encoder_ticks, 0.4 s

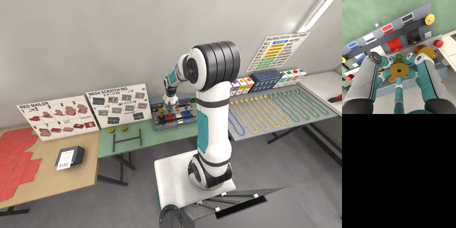R joints -4 22 115 2 37 -10, 551 40 153, 8 2 -100, 97 21 8, 37, tips 0 -27 145, 25 -8 146, 16 21 146, -15 21 145, -25 -8 145. Torso joints 721. Base. Head -14 54. Camera 13 169 837, 56 -14 -81, -25 -97 0
2002,2304,3362,2067,2473,1939,37,0,-27,145,25,-8,146,16,21,146,-15,21,145,-25,-8,145,721,0,0,2048,1885,2667

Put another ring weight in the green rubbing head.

2001,2311,3363,2068,2466,1939,22,0,-7,135,-5,-1,128,-5,-2,128,5,0,128,3,1,128,721,0,0,2048,1885,2667
